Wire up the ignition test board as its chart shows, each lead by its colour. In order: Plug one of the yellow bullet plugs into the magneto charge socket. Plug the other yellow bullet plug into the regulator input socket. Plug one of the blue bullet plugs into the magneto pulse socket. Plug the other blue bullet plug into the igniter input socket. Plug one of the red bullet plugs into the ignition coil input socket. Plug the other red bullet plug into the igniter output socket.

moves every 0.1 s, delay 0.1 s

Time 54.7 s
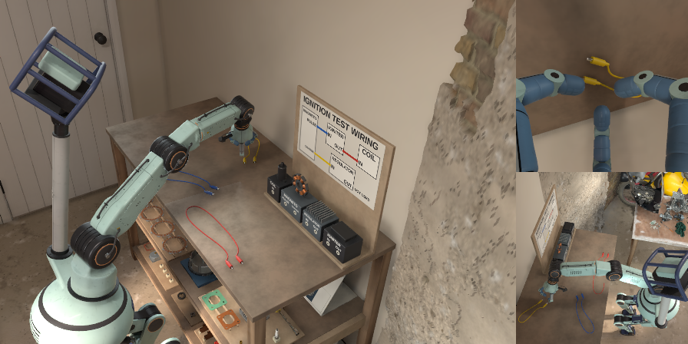C536 R483789693499593537499463593030t500474633i518511633m482510632e424740607

Rt500505500
Rt500503500i498499499m502499499
Rt500504498i495497497m504498497
Rt500501500i500500499m499500500
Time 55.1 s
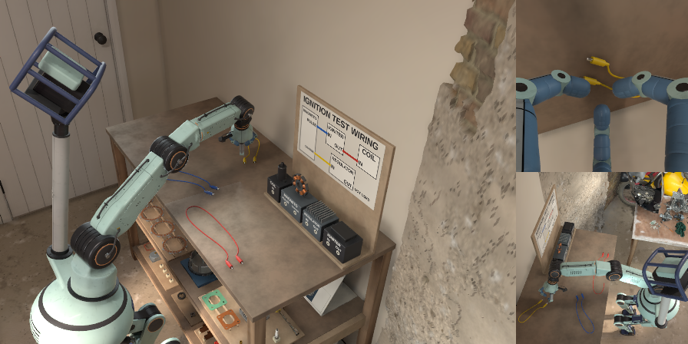C536 R483789693499593537499463593025t500478632i517510632m483510632e424740607

Ri501501501m499501501
hold
Rm499501501
Ri501500500
Re499495499
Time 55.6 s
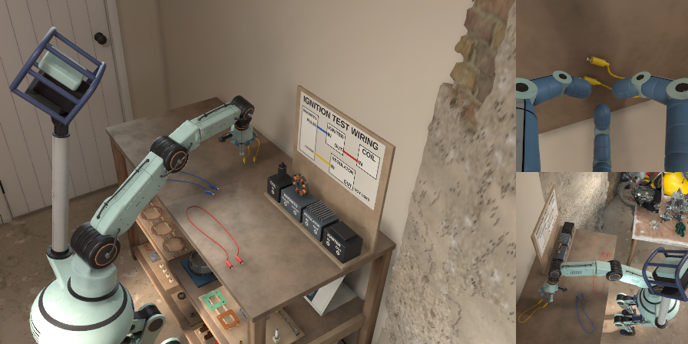C536 R483789693499593537499463593024t500479632i517510633m483510632e424740607

R500501500
Re499490499
Re499488499
Re499484499
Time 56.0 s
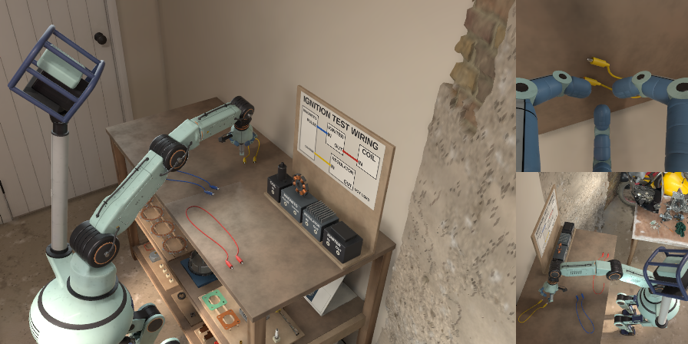C536 R482789693499593538499462593025t500479633i518510632m482510633e424736606

Re499485500
Re499483500
Re500483500
Re500482500
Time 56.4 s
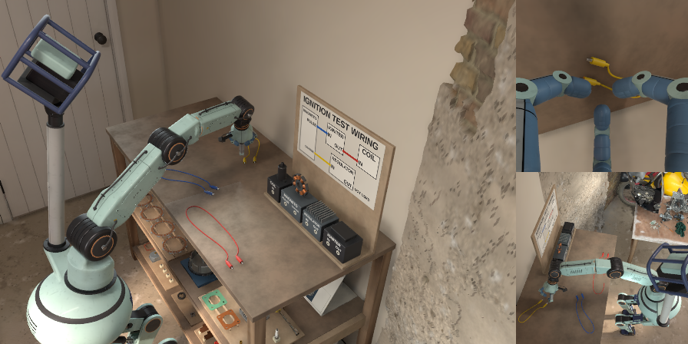C536 R482789693499593537499462593025t500479633i518510632m482510633e424731606

Re500481500
Re500482501
Re501482501
Re501481501
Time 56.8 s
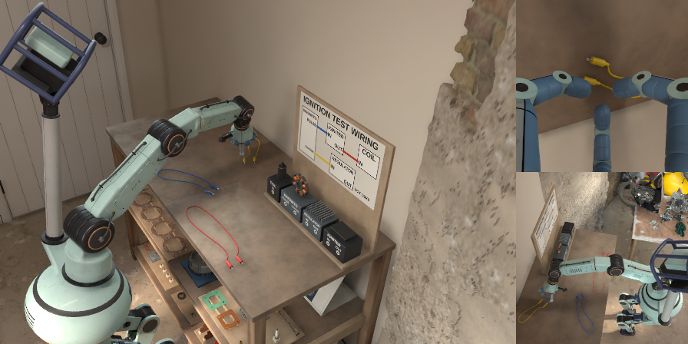C536 R482789693499593537499463593025t500479633i518510632m482510633e424721607

Re501482501
Re501484501
Re501485502
Re502486502
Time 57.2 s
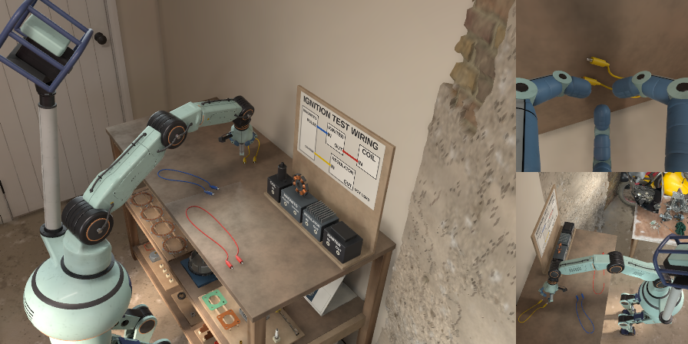C536 R482789693499593538499462593025t500479633i518510632m482510633e425716607

R500499500e501487501
Re501489501
hold
R500499500e501494501
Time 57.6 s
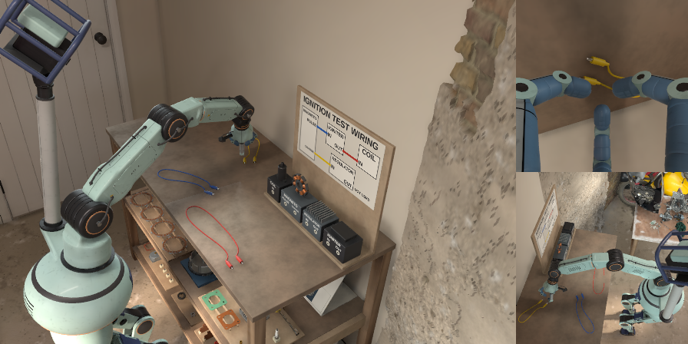C536 R483789693499593537499463593025t500479633i518510632m482510633e426710608

hold
hold
hold
hold
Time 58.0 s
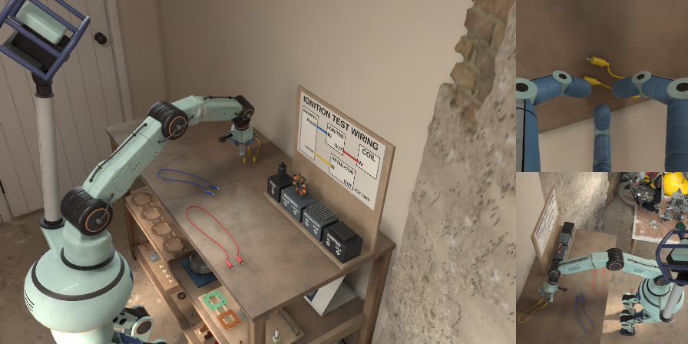C536 R483789693499593537499463593025t500479633i518510632m482510633e426709608

hold
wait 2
R498500498 B502500500
R496500497 B504501500
R496500496 B506501500
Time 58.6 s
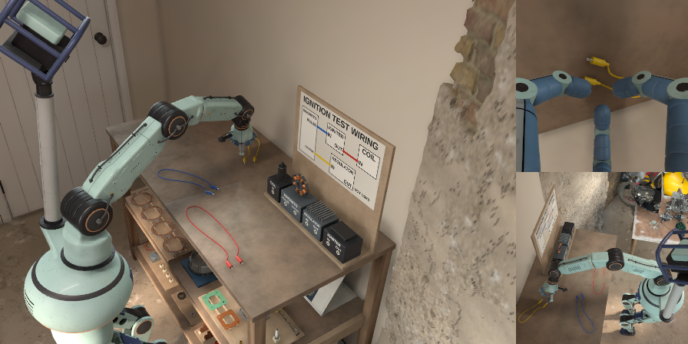C536 R482789693499593538499462593025t500479633i518510632m482510633e426708608

R495500496 B508501500
R493499494 B509501500
R493500494 B509501500
R493499495 B509501500
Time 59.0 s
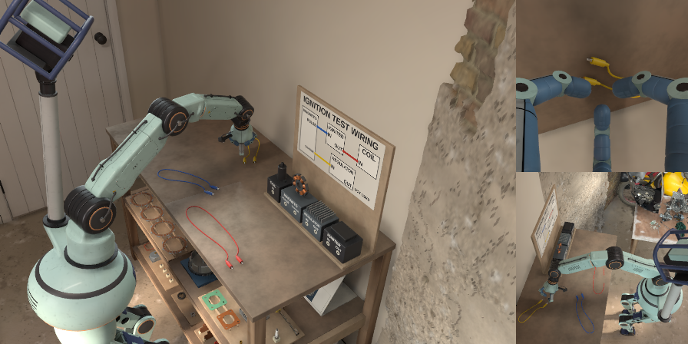C536 R482789693499593538499462593025t500479633i518510632m482510633e427703609

R494500495 B508501500
R495499496 B507501500
R497499497 B504500500
hold
